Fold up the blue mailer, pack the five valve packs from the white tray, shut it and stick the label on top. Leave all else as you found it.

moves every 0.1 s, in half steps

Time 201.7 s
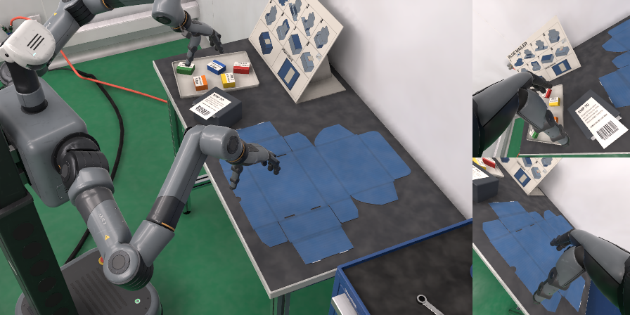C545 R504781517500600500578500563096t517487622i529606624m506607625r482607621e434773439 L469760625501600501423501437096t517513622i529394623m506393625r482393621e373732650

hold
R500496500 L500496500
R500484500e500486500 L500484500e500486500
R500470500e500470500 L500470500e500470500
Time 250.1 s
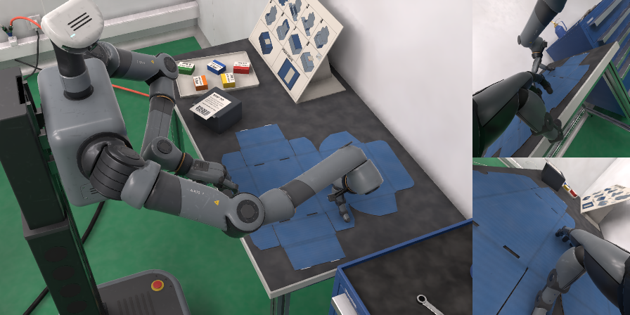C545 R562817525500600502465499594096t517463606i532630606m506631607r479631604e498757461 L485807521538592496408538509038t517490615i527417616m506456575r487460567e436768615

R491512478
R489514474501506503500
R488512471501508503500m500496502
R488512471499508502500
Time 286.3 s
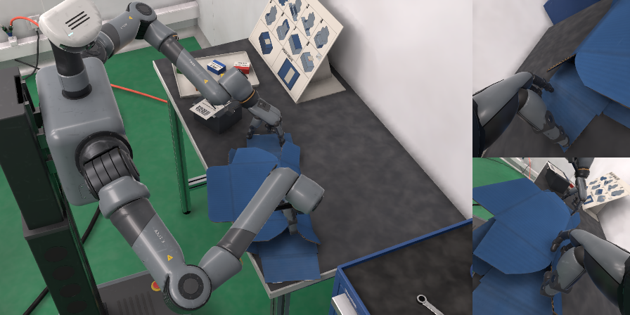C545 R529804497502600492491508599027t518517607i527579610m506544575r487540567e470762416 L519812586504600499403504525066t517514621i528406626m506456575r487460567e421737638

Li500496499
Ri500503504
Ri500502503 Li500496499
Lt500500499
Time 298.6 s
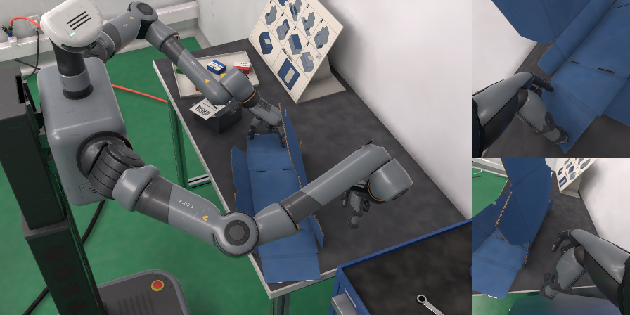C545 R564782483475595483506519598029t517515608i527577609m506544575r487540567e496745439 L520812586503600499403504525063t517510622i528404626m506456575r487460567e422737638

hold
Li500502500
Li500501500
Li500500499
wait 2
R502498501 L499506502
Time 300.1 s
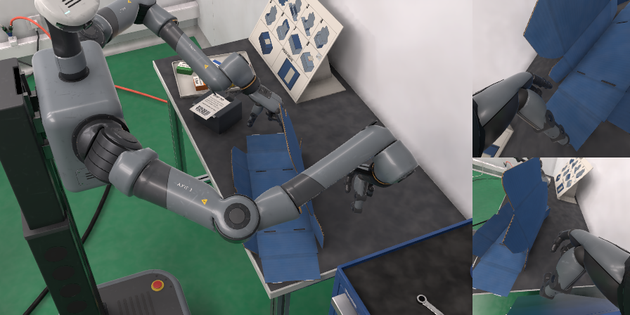C545 R565767483475595483506519598029t517515608i527577609m506544575r487540567e496731439 L519799586503600499403503525071t517513622i529395624m506456575r487460567e422723638

R500462500e500460500 L500460500e500462500
R500460500e500462500 L498462499e500462500
R498464499e500466500 L500466500e500466500
R500474500e498468499 L500472500e501470498
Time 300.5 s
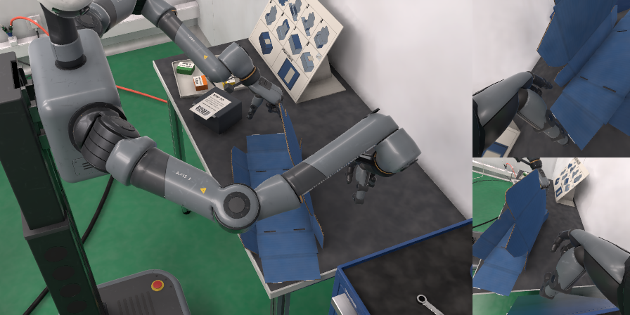C545 R565759483475595483506519598029t517515608i527577609m506544575r487540567e496723439 L519790586503600499403503525070t517513622i529396624m506456575r487460567e422715638

R500488500e497478501 L500486500e501480498
hold
hold
hold
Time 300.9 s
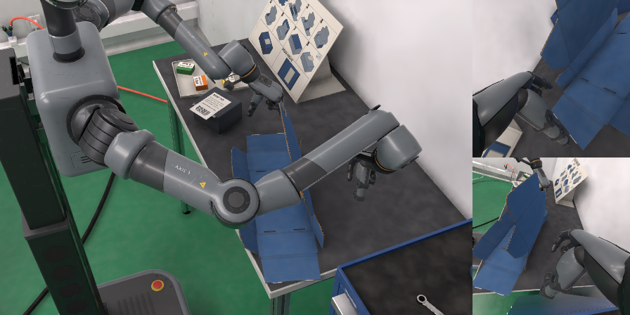C545 R565758483475595483506519598029t517515608i527577609m506544575r487540567e496720439 L519789586502600499403503525070t517513622i529396624m506456575r487460567e422712637

hold
hold
Lm500500502
Lm500497517r500501509
Lm500483537r500492534
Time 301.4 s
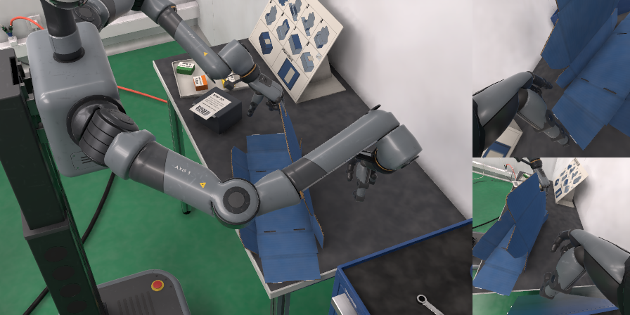C545 R565758483475595483506519598029t517515608i527577609m506544575r487540567e496720439 L519789586503600499403503525071t517513622i529396624m506456586r487461572e422712638

Li500498499m500452545r498467551
Lm500441531r496441543
Lr496446521
Lm500478500r497464503
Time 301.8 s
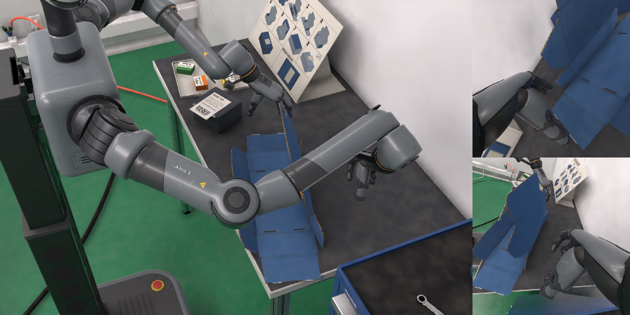C545 R565758483475595483506519598029t517515608i527577609m506544575r487540567e496720439 L519789586503600499403503525096t517513622i529398625m506397625r483404623e422712638

Lm500493499r499484498
Lr499492499
R499500488502500496500 L496504494500506500500
R498500472503500495500 L495510484500512500500m500499500
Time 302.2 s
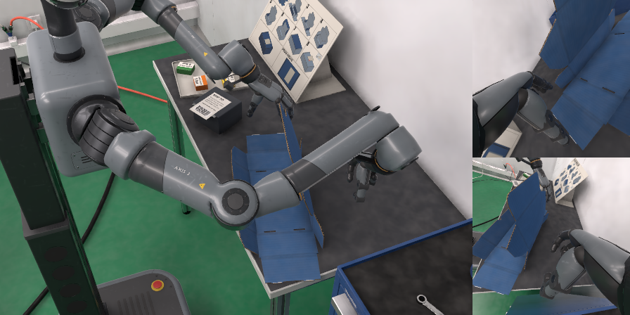C545 R565758481476596484507519598029t517515608i527577609m506544575r487540567e495720438 L519790585503600499404503528096t517513622i529398625m506394624r482393621e422712638

R496502451505498491500 L490514470500522500500
R491506435508498488500 L486518461502530501500
R483510431510500485500 L486518457502532501500
R474514435511500483500t500498501i500502501 L488518458500532500500
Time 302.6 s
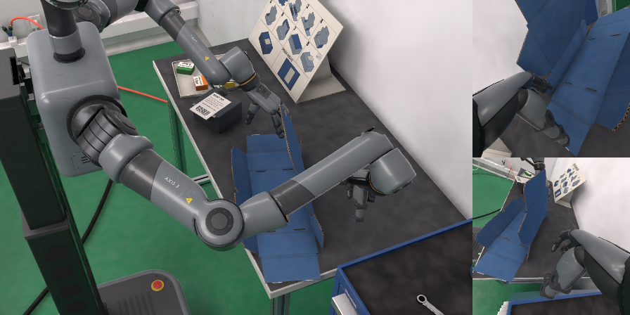C545 R562759468486598489508512599029t517515608i527577609m506544575r487540567e489722427 L517793577502600500412502548096t517513622i529398625m506393624r482393621e425712636

R459520452513498484500t499496504i500504504 L490520459499532502500
R447526473514498487500t500498502i500502502 L492520458499532502500
R437530486513500491500t500494508i500506508 L492520458500534500500
R433534491513500493500t500498503i500502502 L493518461500532500500
